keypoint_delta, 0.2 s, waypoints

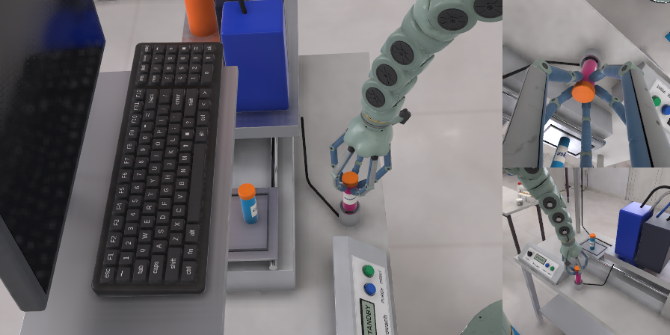R 95 1255 997, -21 98 2, -33 -5 -94, 23, tips 0 -19 191, 16 -5 190, 9 13 190, -11 15 189, -20 -6 190. Camera 1381, -7 76 64, 100 9 0

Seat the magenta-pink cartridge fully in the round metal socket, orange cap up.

R499510501496498485505500513t500521491i483505494m486476487r512483492l520504492
